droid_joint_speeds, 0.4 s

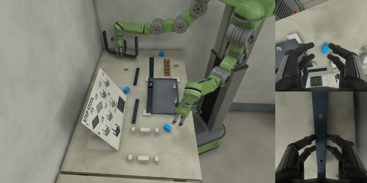R joints 35 36 31 25 144 112 -119, 556 -524 895, 0 0 -100, -67 -74 0, 25, tips 18 -21 146, 18 20 146, -18 20 147, -18 -21 146. L joints 24 -19 70 64 66 -143 -97, 472 326 952, 13 -12 -98, 67 74 0, 37, tips 18 27 146, 18 -27 146, -18 -27 146, -18 27 146. Torso joints 757. Base. Camera 891 895 1874, -22 -67 -71, -94 35 -4

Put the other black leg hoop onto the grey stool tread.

[-0.21, -0.31, 0.40, 0.21, -0.24, 0.42, 0.48, 0.92, 0.000, 0.000, 0.000, 0.000, 0.000, 0.000, 0.000, 0.000, 0.000, 0.000, 0.000, 0.000, 0.00, 0.00, 0.00, 0.00, 0.00, 0.00, 0.00, 0.70, 0.000, 0.000, 0.000, 0.000, 0.000, 0.000, 0.000, 0.000, 0.000, 0.000, 0.000, 0.000, 0.000, 0.000, 0.000, 0.000]
